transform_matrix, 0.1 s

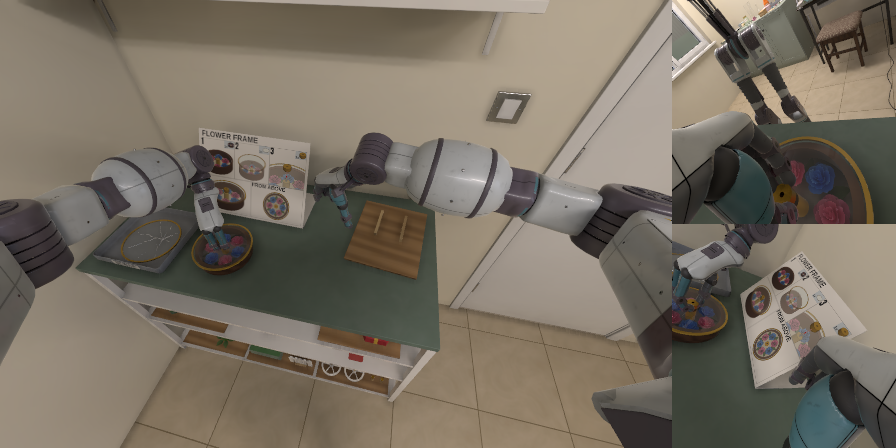R 678 -87 189, 0 0 -100, 85 52 0, 85, tips 21 -14 152, 22 128 153, 8 54 93. L 716 272 66, 1 -1 -100, 95 32 1, 16, tips 21 -39 152, 33 -76 153, 8 -76 153. Base. Head -9 48. Camera 127 -13 732, 67 -11 -74, -16 -99 0
right matrix: -0.520 0.854 0.004 0.678 0.854 0.520 -0.003 -0.087 -0.005 0.001 -1.000 0.189; gripper: 0.085; thumb: 0.021 -0.014 0.152; index: 0.022 0.128 0.153; middle: 0.008 0.054 0.093
left matrix: -0.321 0.947 0.011 0.716 0.947 0.321 -0.012 0.272 -0.015 0.006 -1.000 0.066; gripper: 0.016; thumb: 0.021 -0.039 0.152; index: 0.033 -0.076 0.153; middle: 0.008 -0.076 0.153
base: 0.000 0.000 0.000
head: -0.158 0.830

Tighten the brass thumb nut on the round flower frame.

right matrix: -0.520 0.854 0.005 0.677 0.854 0.520 -0.003 -0.087 -0.005 0.003 -1.000 0.189; thumb: 0.022 -0.014 0.152; index: 0.022 0.130 0.153; middle: 0.008 0.054 0.094
left matrix: 0.040 0.999 0.006 0.715 0.999 -0.040 0.012 0.271 0.012 0.006 -1.000 0.067; gripper: 0.001; thumb: 0.021 -0.055 0.147; index: 0.032 -0.068 0.151; middle: 0.008 -0.070 0.151
